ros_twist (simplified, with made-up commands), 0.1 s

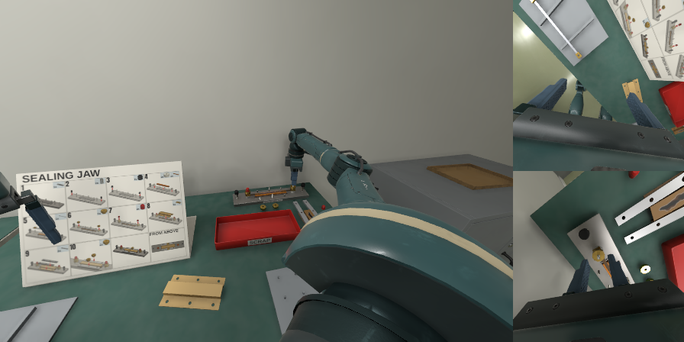R 378 -708 910, -1 0 -100, -55 84 1, 34. L 479 43 1088, 0 0 -100, 0 -100 0, 110. Base. Head -51 28. Camera 87 -71 1316, 55 -69 -47, -78 -63 0

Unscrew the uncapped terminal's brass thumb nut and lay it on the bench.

right_twist: {linear: {x: 0.003, y: 0.001, z: -0.035}, angular: {x: 0.00, y: 0.00, z: 0.00}}
right_gripper: {position: 0.034}
left_twist: {linear: {x: 0.000, y: 0.000, z: 0.000}, angular: {x: 0.00, y: 0.00, z: 0.00}}
left_gripper: {position: 0.110}
cmd_vel: {linear: {x: 0.000, y: 0.000}, angular: {z: 0.00}}
head: {pan: 0.00, tilt: 0.00}
